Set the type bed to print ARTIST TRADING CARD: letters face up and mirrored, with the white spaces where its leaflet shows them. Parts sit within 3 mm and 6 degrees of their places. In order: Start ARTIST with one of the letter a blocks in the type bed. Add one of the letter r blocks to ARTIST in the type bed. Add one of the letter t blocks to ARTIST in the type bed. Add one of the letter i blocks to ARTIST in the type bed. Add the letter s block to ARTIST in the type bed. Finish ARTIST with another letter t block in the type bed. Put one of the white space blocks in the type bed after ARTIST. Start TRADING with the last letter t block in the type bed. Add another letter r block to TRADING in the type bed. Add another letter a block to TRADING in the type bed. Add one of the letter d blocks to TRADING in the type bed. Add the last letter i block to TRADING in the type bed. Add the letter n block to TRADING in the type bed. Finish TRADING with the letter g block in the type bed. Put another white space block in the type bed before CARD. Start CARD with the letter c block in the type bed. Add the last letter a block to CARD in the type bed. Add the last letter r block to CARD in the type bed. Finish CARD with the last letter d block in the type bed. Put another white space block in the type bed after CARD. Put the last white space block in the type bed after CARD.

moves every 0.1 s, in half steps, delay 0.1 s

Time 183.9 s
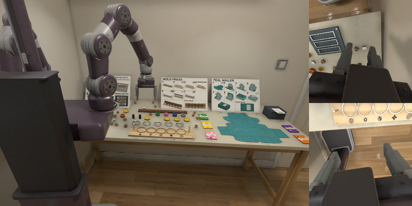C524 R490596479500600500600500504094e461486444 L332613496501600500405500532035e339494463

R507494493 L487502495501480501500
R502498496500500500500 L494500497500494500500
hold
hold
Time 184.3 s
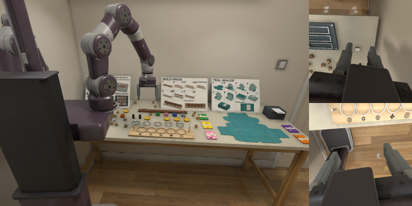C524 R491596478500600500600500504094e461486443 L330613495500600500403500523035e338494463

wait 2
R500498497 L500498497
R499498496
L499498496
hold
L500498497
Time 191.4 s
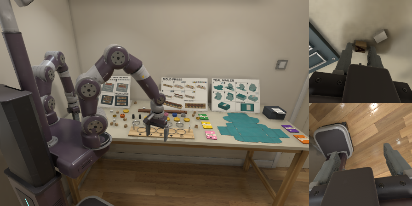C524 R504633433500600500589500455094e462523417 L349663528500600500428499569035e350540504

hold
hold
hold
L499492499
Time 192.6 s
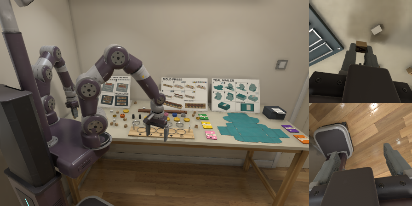C524 R504633433500600500589500455094e462523417 L349652528500600501428499569021e350532496

L513488496500506500500
L529482492500516500500
L554486488500528500500
L577494483500540500500
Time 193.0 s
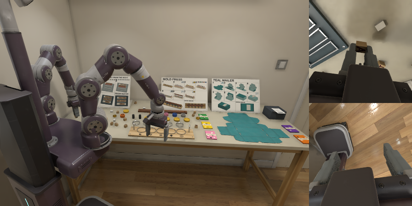C524 R504633433500600500589500455094e461523417 L356650526499600501436499577021e354530494

L593498479499550499500
L600500478499554499500
L601500476499556499500
L601500476499554496500
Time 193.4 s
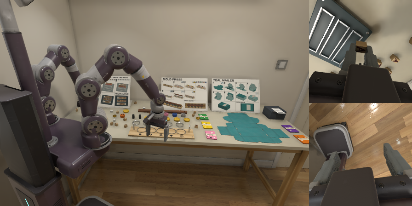C524 R504633433500600500589500455094e461523417 L377650522498600501472499596021e367530491

L593508479499550496500
L581516481500544497500
L557516488500530497500
L531512493499518499500
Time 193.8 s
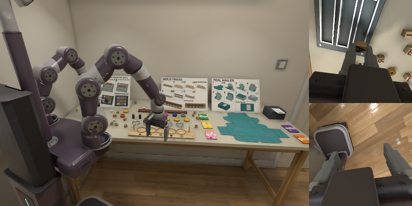C524 R504633433500600500589500455094e461523417 L395652518499600501503499600021e378533490

L514506495
hold
hold
hold
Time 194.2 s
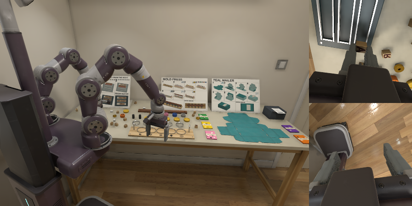C524 R504633433500600500589500455094e462523417 L397653518500600500507500600021e379534490

hold
hold
L499498501
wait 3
L497512500
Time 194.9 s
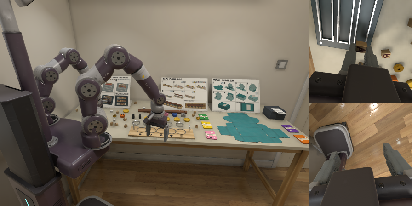C524 R504633433500600500589500455094e462523417 L397653518500600501507500600021e379534490

L497526500
L499528499501500499500
L500522497
L501514499
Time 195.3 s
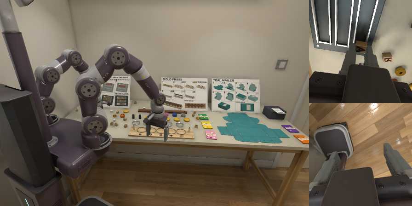C524 R504633433500600500589500455094e462523417 L397659518500600501507499600021e381538493

L504508502
hold
L501500501
hold
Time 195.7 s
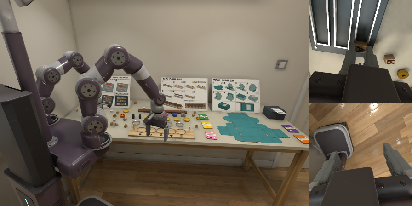C524 R504633433500600500589500455094e462523417 L398660518500600501507499600021e382539494

hold
L499498501501500499514
L499498501501500499504
L499496499500500500500
L499478499
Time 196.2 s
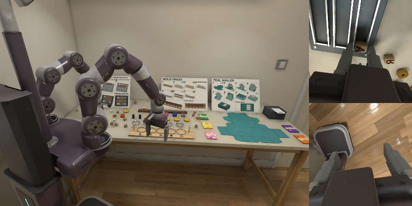C524 R504633433500600500589500455094e462523417 L398660518500600501507499600025e382539494

L503464506500498500500
L517470542500482500500
L531486577500466500510
L537504589500462500500
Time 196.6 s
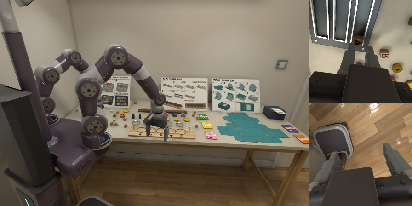C524 R504633432500600500589500455094e461523417 L401655524500600501497499600025e381539495

L533516579500468500500
L520512547501482499500
L505502514501494499500
hold
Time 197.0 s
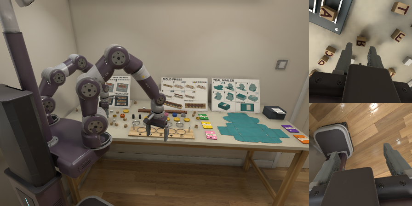C524 R504633433500600500589500455094e461523417 L407657538500600500479500598035e384545501

hold
hold
hold
L499514499
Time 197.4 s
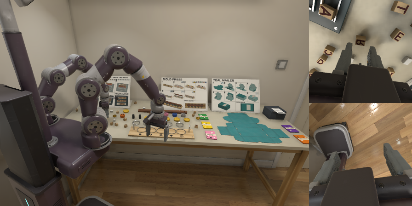C524 R504633433500600500589500455094e461523417 L407657538500600501478499598035e384545501

L499526496
L500526497
L499520499
L499512499
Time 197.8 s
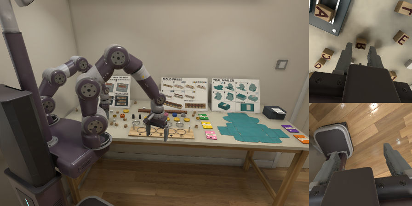C524 R504633433500600500589500455094e461523417 L407662538500600500478500598035e385548503

L499504499
L499500499
L499500499500498500483
hold
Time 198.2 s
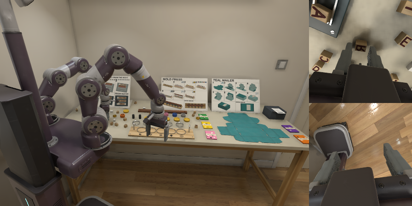C524 R504633433500600500589500455094e461523417 L407663538500600501478499598035e385549503

L497498500
L497498500501500499495
L499490499
L499454499
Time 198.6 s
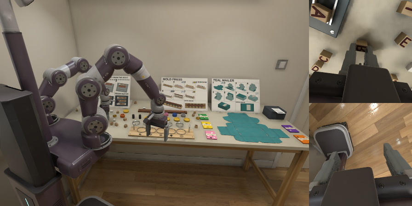C524 R504633433500600500589500455094e461523417 L407663538500600501478499597021e385548502

L499424499
L497442497
hold
hold
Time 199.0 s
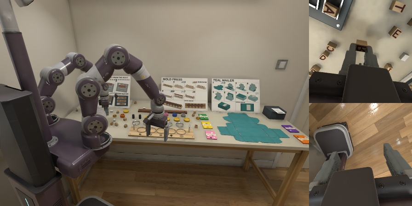C524 R504633433500600500589500455094e461523417 L407652537501600501478499597021e382541498

hold
L497492497500512500500
L493486493500528500500
L489488488500552500500
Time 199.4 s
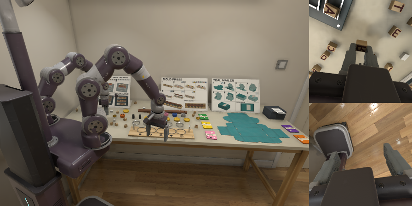C524 R504633433500600500589500455094e461523417 L406651537500600501484499599021e382540498

L485496484500572500500
L482498484500586500500
L479500481499592501500
L481498480499596501500
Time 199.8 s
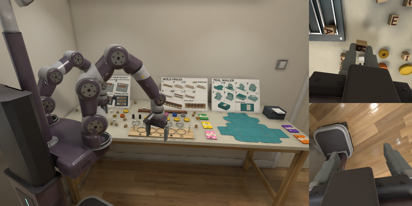C524 R504633433500600500589500455094e461523417 L403650534500600501541499591021e380538496

L481498480500598500500
L482498481500598500500
L481500480500598500500
L481500480499596501500
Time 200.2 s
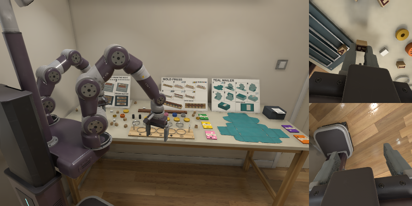C524 R504633433500600500589500455094e461523417 L400650530500600501592499538021e378536494

L482498481499596501500
L482498481500596500500
L481500480500598500500
L481500480500598500500
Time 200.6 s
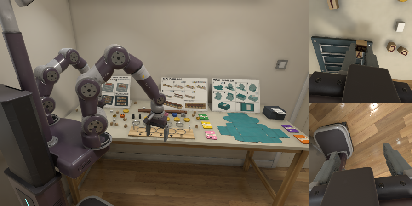C524 R504633433500600500589500455094e462523417 L396651526500600501594500466021e376534492

L481502480500598500500
L481504480500598500500
L481508480501596501500
L484510482501588501500
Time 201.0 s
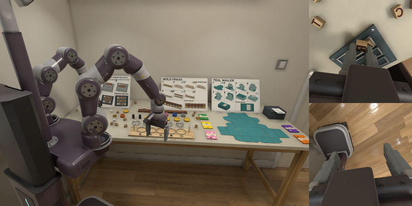C524 R504633433500600500589500455094e462523417 L392652521500600501545500411021e375533491

L485508484500574500500
L489504488500552500500
L493502493500532500500
L496500496500514500500
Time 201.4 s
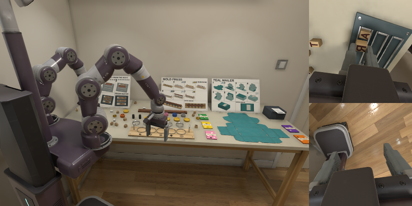C524 R504633433500600500589500455094e462523417 L389653519500600501497501400021e374534491

L499498499500504500500
hold
hold
L499512499
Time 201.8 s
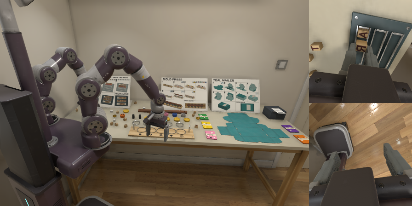C524 R504633433500600500589500455094e462523417 L389653518500600501493501400021e374534491

L497524497
L499526499
L499522499
L501516499
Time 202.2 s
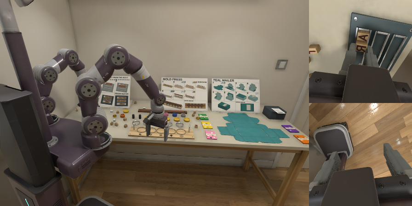C524 R504633433500600500589500455094e461523417 L389658518500600500493500400021e376537494

L504508499
hold
hold
hold
